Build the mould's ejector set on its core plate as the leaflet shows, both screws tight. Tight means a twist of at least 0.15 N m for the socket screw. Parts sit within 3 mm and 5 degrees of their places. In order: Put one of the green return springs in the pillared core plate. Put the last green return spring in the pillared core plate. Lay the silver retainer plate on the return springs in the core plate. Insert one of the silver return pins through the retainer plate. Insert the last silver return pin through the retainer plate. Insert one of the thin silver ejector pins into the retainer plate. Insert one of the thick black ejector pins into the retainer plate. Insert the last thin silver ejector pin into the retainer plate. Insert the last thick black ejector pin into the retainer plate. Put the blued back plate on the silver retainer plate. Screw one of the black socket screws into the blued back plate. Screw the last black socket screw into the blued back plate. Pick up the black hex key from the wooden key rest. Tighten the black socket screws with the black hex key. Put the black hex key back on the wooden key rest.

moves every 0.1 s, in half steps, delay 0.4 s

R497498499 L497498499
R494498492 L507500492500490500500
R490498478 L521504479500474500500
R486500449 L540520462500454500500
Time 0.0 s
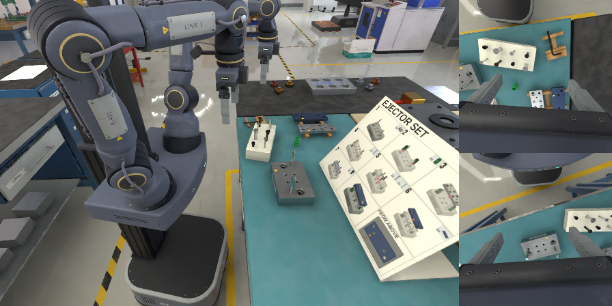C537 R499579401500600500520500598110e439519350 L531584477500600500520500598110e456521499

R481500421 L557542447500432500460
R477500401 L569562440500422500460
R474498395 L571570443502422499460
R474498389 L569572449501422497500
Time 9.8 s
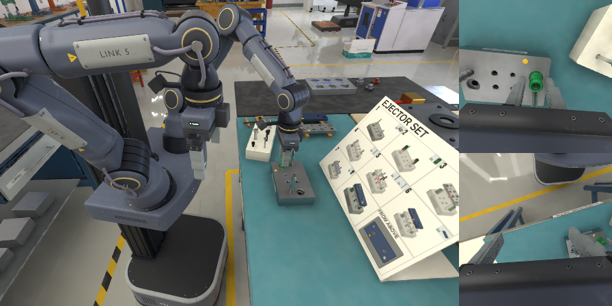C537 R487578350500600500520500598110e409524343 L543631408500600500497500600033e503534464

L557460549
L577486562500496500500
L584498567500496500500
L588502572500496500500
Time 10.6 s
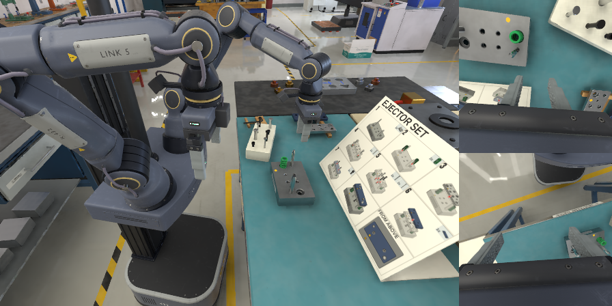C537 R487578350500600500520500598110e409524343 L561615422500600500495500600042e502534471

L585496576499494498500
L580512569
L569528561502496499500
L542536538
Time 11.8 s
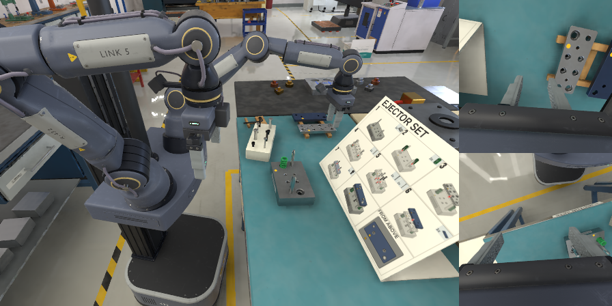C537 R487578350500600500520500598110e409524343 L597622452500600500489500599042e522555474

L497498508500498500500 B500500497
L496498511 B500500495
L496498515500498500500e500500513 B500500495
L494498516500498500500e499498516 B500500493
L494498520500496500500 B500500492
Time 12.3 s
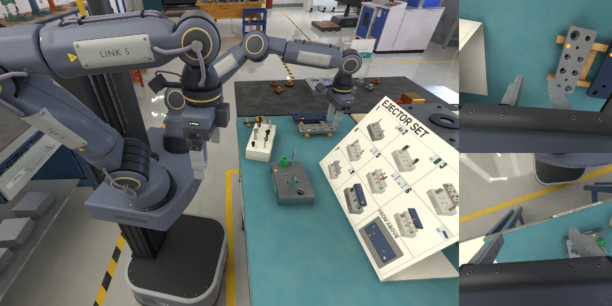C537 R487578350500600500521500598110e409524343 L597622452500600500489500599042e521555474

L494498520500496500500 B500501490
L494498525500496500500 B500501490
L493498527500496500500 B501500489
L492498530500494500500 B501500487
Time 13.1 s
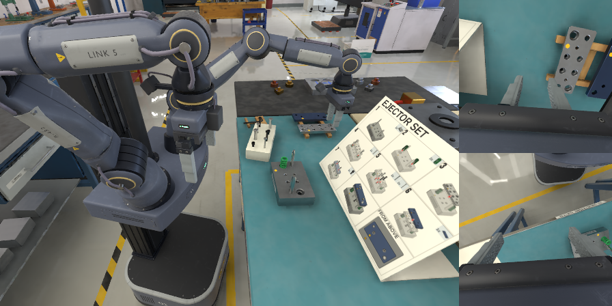C537 R483578347500600500525500597110e405523344 L597621453500600500489500599042e522553475

L489500543500494500500 B500500482
L489496543499492498500 B501500481
L489498544500492500500 B501501480
L489498549500492500500 B500501480
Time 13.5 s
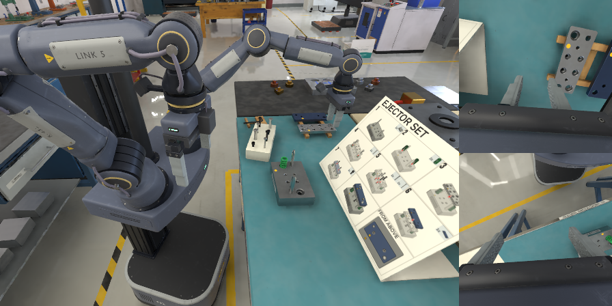C537 R480578345500600500529500596110e402523345 L597622452500600500489500599042e523551475

L487498550500492500500 B500501479
L486498552500490500500 B500500478
L487498550500490500500 B501501476
L487500554500490500500 B501501476
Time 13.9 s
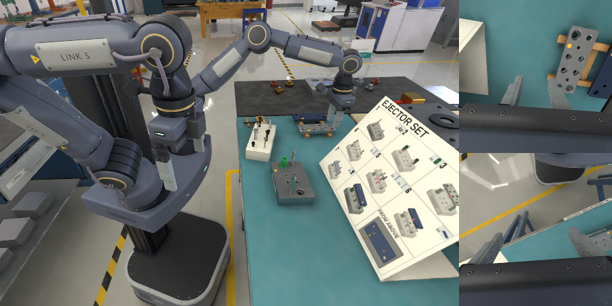C537 R476578342500600500535500594110e398523346 L597622452500600500489500599042e523548475

L486498557500492500500 B501501476
L485498559502490499500 B500500476
L485496555502490499500 B500501475
L486498557500490500500 B500501474
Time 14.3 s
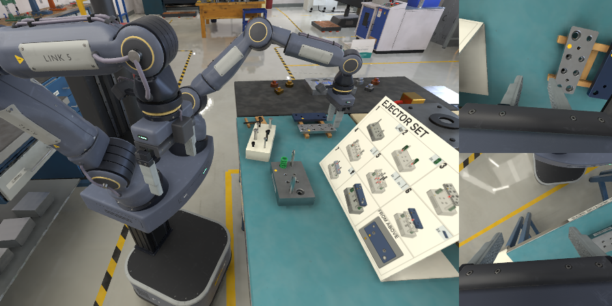C537 R471578339500600500541500591110e393523349 L597621452500600500489500599042e524545475

L488500560500490500500 B501501474
L486500561500490500500 B501500474
L485496559500490500500 B501501474
L484498560500490500500 B500501474
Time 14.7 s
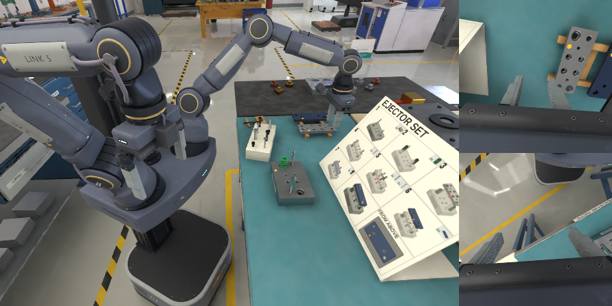C537 R465578337500600500547500588110e389523351 L597621451500600500489500599042e524542474

L485498564500490500500 B500501473
L484500562500490500500 B500501473
L486498557500490500500 B501501474
L485498559500490500500 B501501474
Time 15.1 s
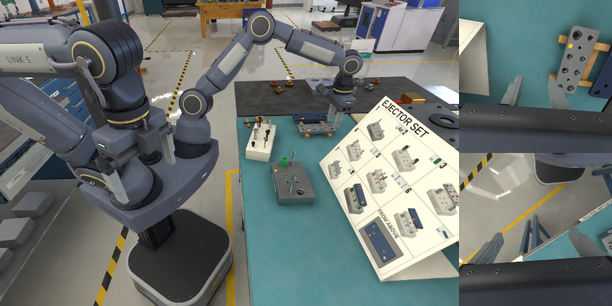C537 R458578334500600500553500585110e384523354 L597621451500600500489500599042e525540472

L486498561500490500500 B501500474
L486498561500490500500 B500501474
L485498559500488500500 B500501474
L486498557500490500500 B500501475
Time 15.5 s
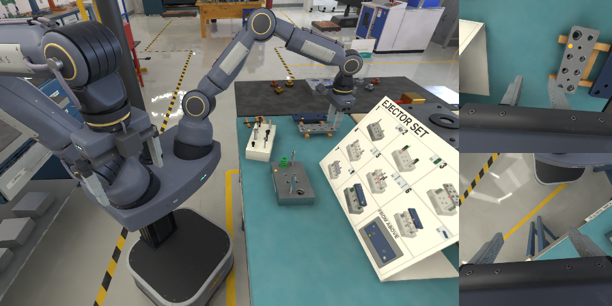C537 R452578332500600500560500580110e379523358 L597622451500600500490500599042e525538470

L486498557500490500500 B501500475
L487498554500490500500 B501501475
L485498555500490500500 B501501475
L488498556500492500500 B500501476
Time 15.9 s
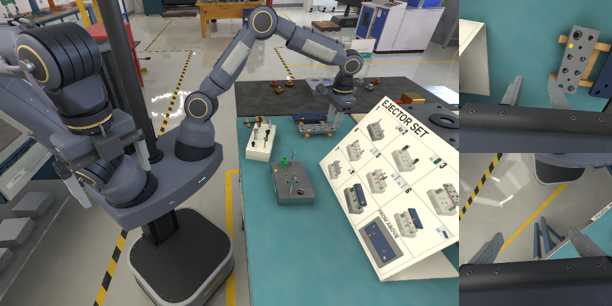C537 R445578331500600500565500576110e374523362 L597622451500600500489500599042e525536467

L487498554500492500500 B500500478
L487498550500492500500 B500501478
L488498547500492500500 B501501479
L490498546500492500500 B501501480
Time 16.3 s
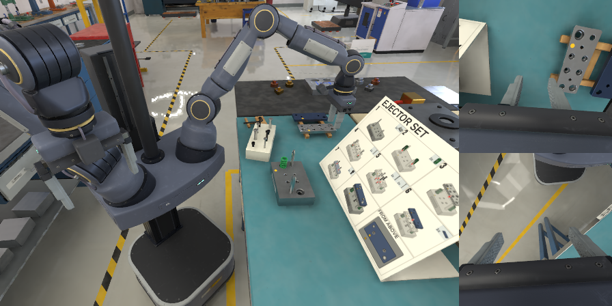C537 R439578330500600500571500571110e370523366 L597622450500600500490500599042e525534464

L490498546502492499500 B500500481
L489498543502492499500e490498518 B500500481
L489498543500492500500 B500500482
L490498540500494500500 B501501483
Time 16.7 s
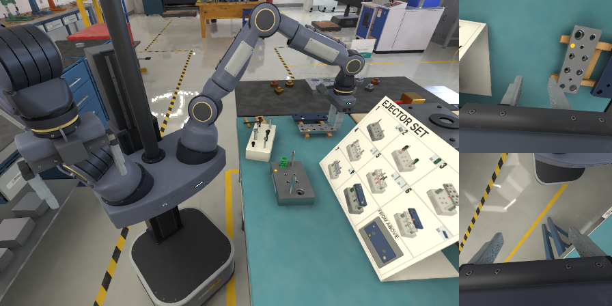C537 R433578330500600500575500566110e367523370 L597622450500600499490501600042e525533461

L492498536500494500500 B500501484
L492498535500494500500 B500501485
L493498532500494500500 B500500486
L491498528500496500500 B501500487
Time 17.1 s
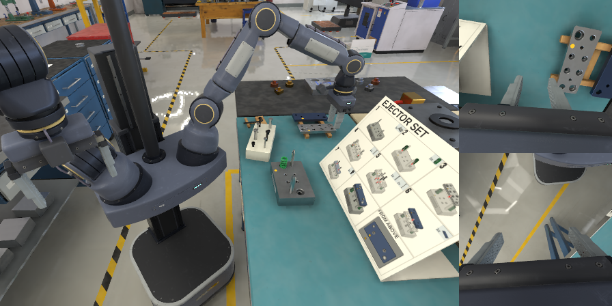C537 R428578329500600500578500562110e364524373 L597622450500600500490500599042e525532459

L494498525500496500500 B500500488
L494498525500496500500 B500501490
L495498522500496500500 B500501491
L496498520500496500500 B500500492
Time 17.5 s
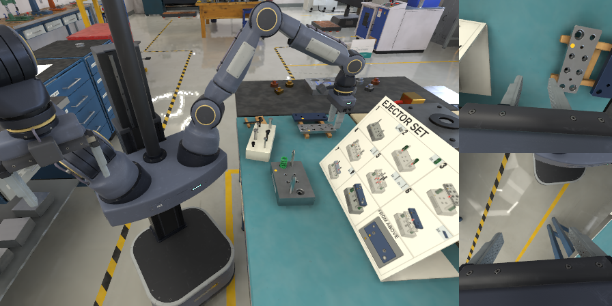C537 R424578330500600500581500559110e362524376 L597622450500600500490500600042e526531457

L496498515 B500500493
L495498513 B500500495
L496498511500498500500 B500500496
hold
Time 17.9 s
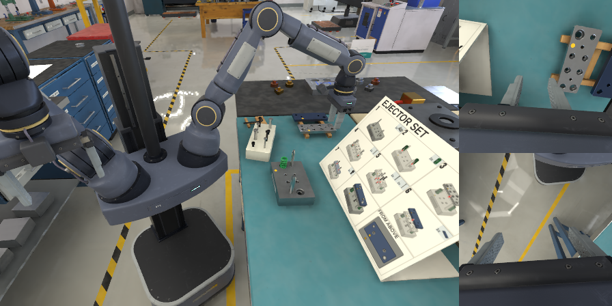C537 R422578330500600500583500556110e361524378 L597622450500600500490500600042e526531455

L497498503 B500500498
hold
hold
hold
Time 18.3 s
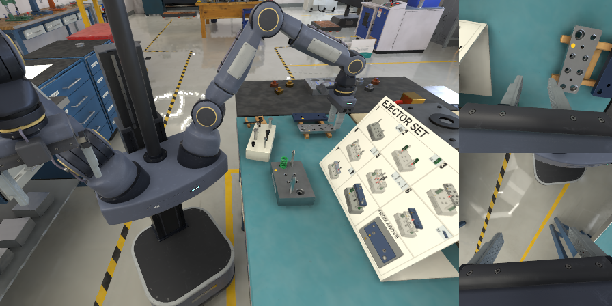C537 R420578330500600500583500555110e360524380 L597622450500600500490500600042e526531454

L508498499
L523500496500498500500
L546502494
L567504493500496500500
L577508496500496500500
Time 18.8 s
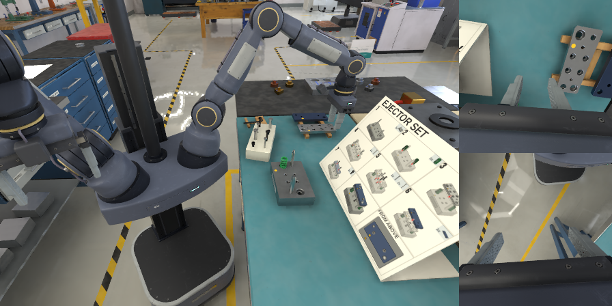C537 R420578330500600500584500555110e360524380 L597622450500600500490500600042e526531453

L582510496500494500500
L584512497499494498500
L582516491499494498500
L571520477
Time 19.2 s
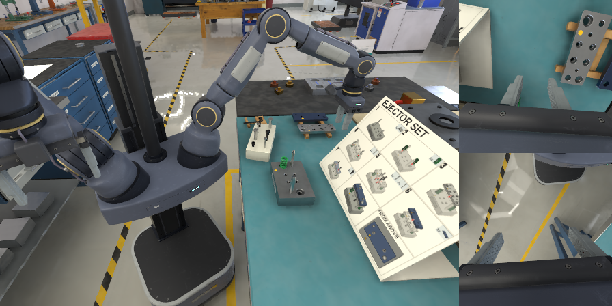C537 R420578330500600500584500555110e360524380 L606622448500600500489500599042e533536452

L558522463
L536516464
L519510474
L507502486
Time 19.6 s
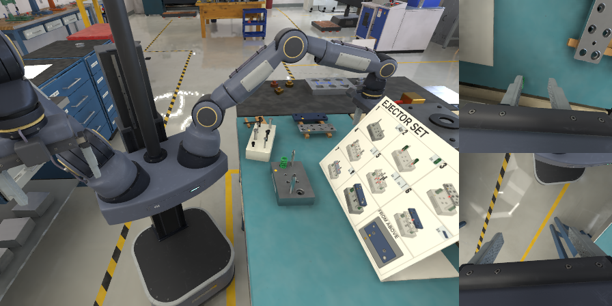C537 R420578330500600500583500555110e360524380 L623625447499600500485500599042e547550449

hold
L498498501
hold
hold
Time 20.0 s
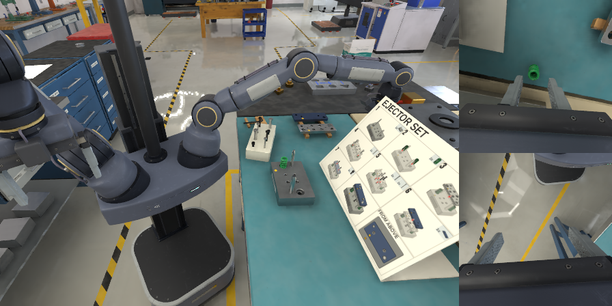C537 R420578330500600500583500555110e360524380 L632629441499600500484500599042e554562444

L497506503
L495518504
L495532502
L496540500
L497538499
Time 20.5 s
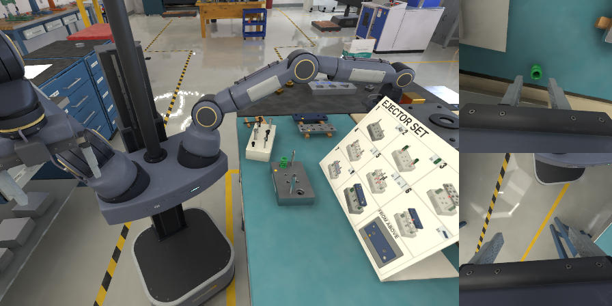C537 R420578330500600500583500555110e360524380 L633629440500600500484500599042e555563444

L498528501
L498512501
hold
hold
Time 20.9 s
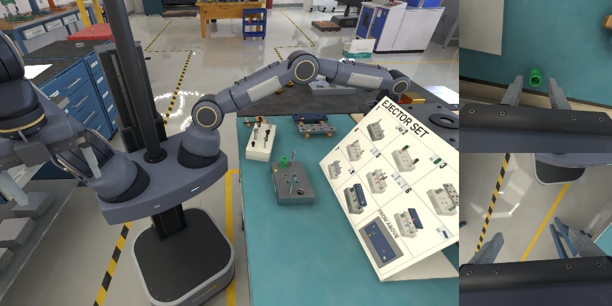C537 R420578330500600500583500555110e360524380 L632637440500600500484500599042e555563444

L497496499500500500460
L498496501500500500460
L498498501500500500460
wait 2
L496496500500500500470
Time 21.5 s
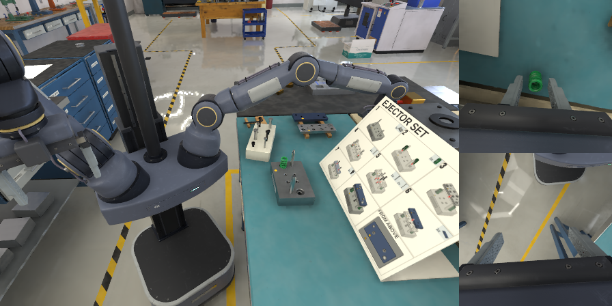C537 R420578330500600500583500555110e360524380 L632639440500600500484500599042e556565444

hold
L498496501
hold
L498498501
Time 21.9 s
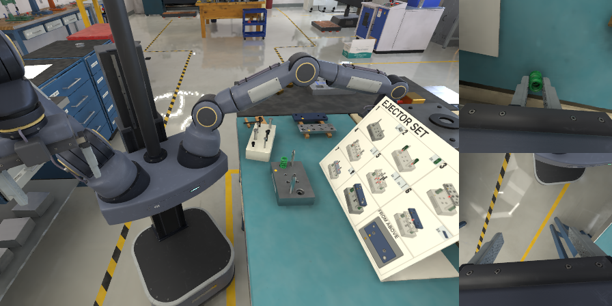C537 R420578330500600500583500555110e360524380 L632640440500600500484500599022e556565444

hold
hold
hold
hold
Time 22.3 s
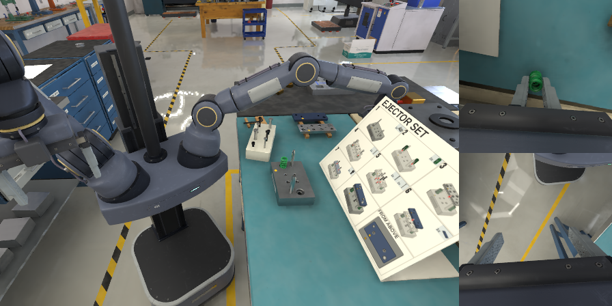C537 R420578330500600500583500555110e360524380 L632640440499600500484500599022e556565444

hold
hold
hold
L496496500
L495496498
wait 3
L499488503
L498474505
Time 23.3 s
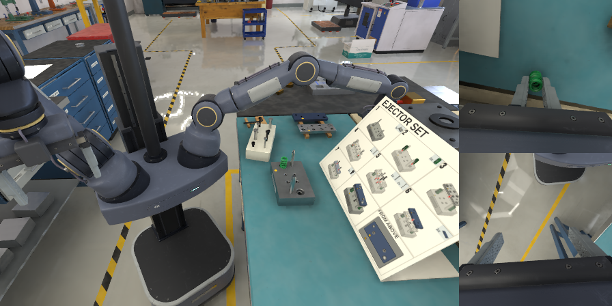C537 R420578330500600500583500555110e360524380 L632639440499600500484500599022e556564444

L492454512
L480442520
L458438537
L436442547
L409450541
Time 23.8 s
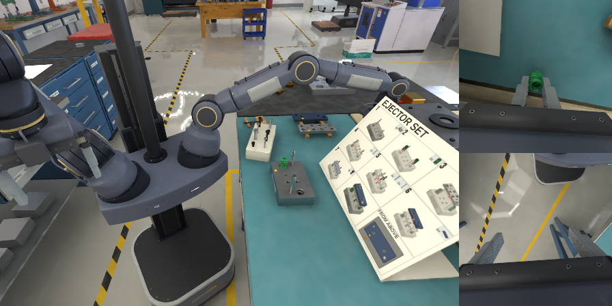C537 R420578330500600500583500555110e360524380 L632636441499600500484500599022e555564444

L393462520
L387468499
L388474485500504500500
L387476474500512500500
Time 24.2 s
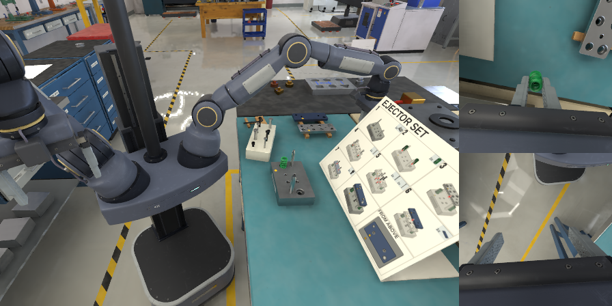C537 R420578330500600500583500555110e360524380 L623625448500600500484500599022e548551448

L388476466501518502500
L392478457501522502500
L400482449501524502500
L411484440499526503500
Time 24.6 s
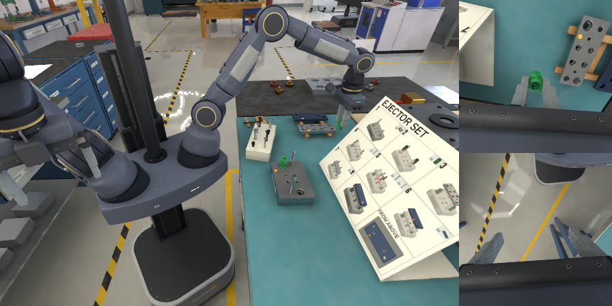C537 R420578330500600500584500555110e360524380 L600619448501600500486500599022e530533452

L420484426499526503500
L432486414500526500500
L438490403500526500500
L448490401500526500500
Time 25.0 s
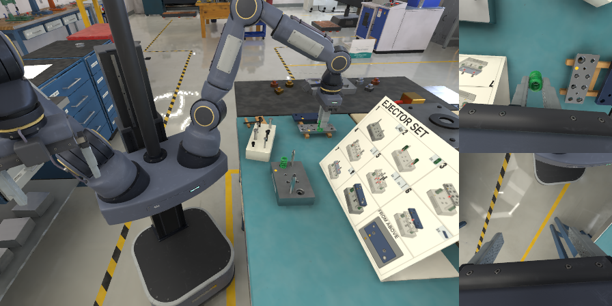C537 R420578330500600500584500555110e360524380 L579615438500600500502500600022e512523455

L455488397498526501500
L461486395498526501500
L465488395498524501500
L468496396500524500500
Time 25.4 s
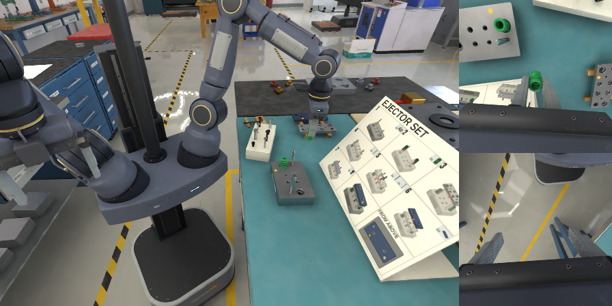C537 R420578330500600500583500555110e360524380 L565613420500600500520500598022e504521457

L468506396500522500500
L467524403500518500500
L467544414498512501500e551522453
L479560448498506501500
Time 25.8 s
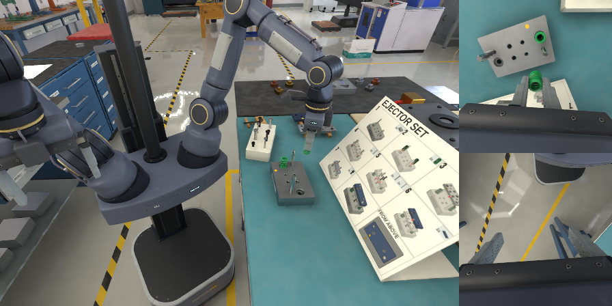C537 R420578330500600500583500555110e360524380 L558611399500600500538500593022e509522454

L490566483
L498552501
L499532503
L498514501
